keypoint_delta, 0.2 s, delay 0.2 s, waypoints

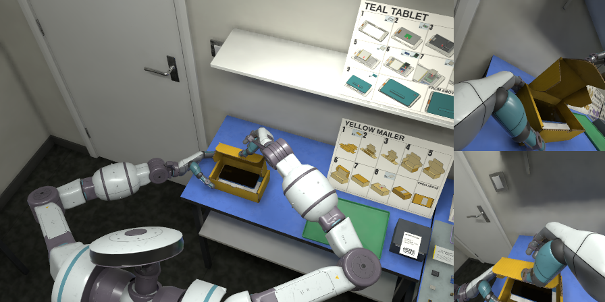R -17 1458 1140, -63 75 20, 38 7 92, 37, tips 21 29 153, 30 86 155, 6 86 154. L -136 1648 1164, 86 34 -38, -40 0 -92, 119, tips 22 11 152, 30 -136 149, 6 -132 155. Base. Camera 2487, -5 79 61, 100 6 0

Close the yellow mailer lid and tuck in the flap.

R563510477493490512485483504t500500501i500498499m500500500 L500500500504500509496501492t499486502i500516505m499518501 B500500500
